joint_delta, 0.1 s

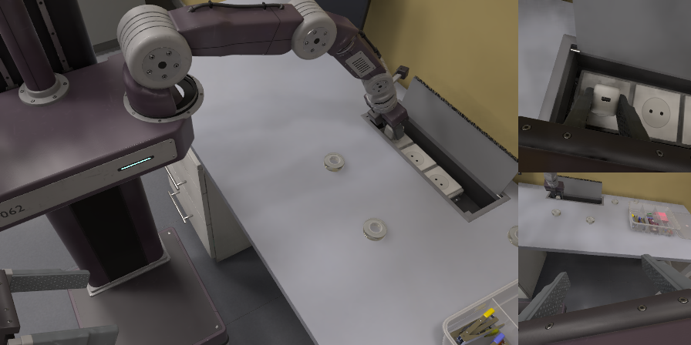R joints 14 28 122 66 65 10, 392 -45 1054, 9 83 -55, 94 11 32, 110. L joints 83 90 49 -13 13 19, 116 781 726, 0 47 -88, 100 0 0, 35. Torso joints 695. Camera 708 22 1620, -55 31 -77, 49 87 0

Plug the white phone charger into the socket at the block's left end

R497499500501498502500 L500527464512515488490
